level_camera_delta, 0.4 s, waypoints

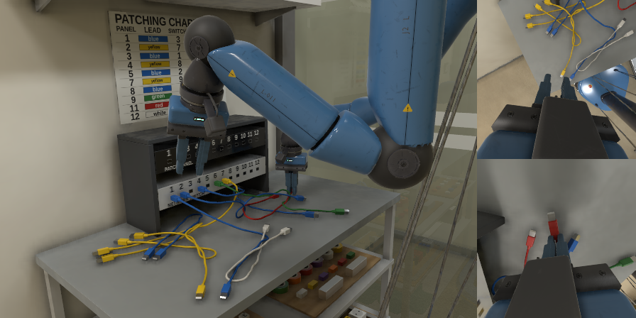R 160 404 1195, 1 100 5, 95 0 -32, 6. L -93 172 666, -23 92 32, 96 17 20, 24. Base. Camera 437, -1 24 97, 100 4 0

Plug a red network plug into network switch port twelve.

R554505550501541499494 L500500500
